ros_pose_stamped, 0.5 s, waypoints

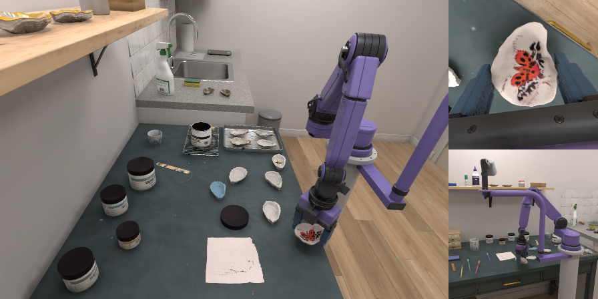R 194 266 50, 0 -1 -100, -67 74 0, 74. Camera 471 735 618, -3 -84 -54, -100 0 6
pose: {position: {x: 0.1936, y: 0.2663, z: 0.0499}, orientation: {x: 0.358, y: -0.934, z: 0.003, w: 0.001}}
gripper: {position: 0.0742}

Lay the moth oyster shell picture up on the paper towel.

pose: {position: {x: 0.2237, y: 0.2711, z: 0.0549}, orientation: {x: 0.357, y: -0.934, z: 0.002, w: 0.001}}
gripper: {position: 0.0663}
